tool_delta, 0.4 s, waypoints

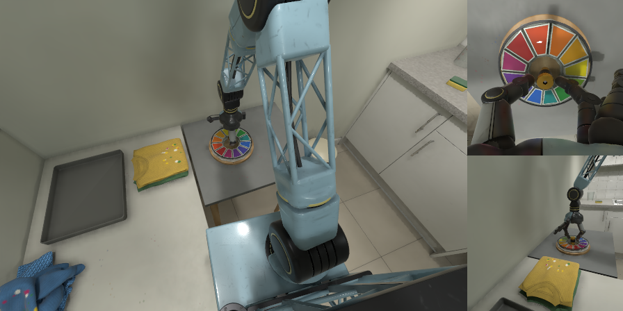R -12 748 619, 0 100 0, -13 0 99, 39, tips 0 -33 176, 30 124 157, 0 30 178, -30 125 157. Camera 825, 0 83 56, 100 0 0

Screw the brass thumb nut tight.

R500500500500500410501t500500500i500500500m500499500r500500500
